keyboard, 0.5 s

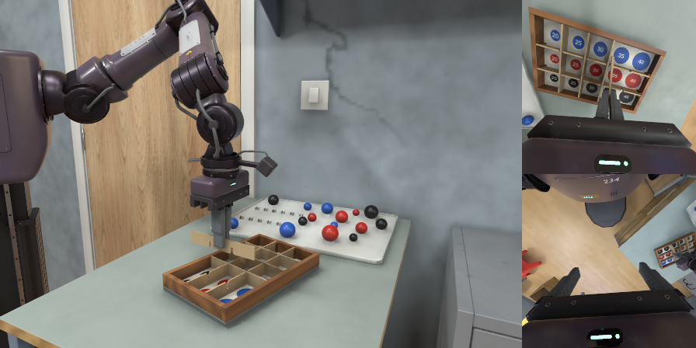R -493 -134 545, 0 100 0, 90 0 44, 110. L -69 250 608, -1 100 2, -51 1 -86, 2. Base. Camera 336, 0 21 98, 100 -1 0

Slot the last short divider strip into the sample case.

L> a5 f18 s34 i1 e9 j2 x2
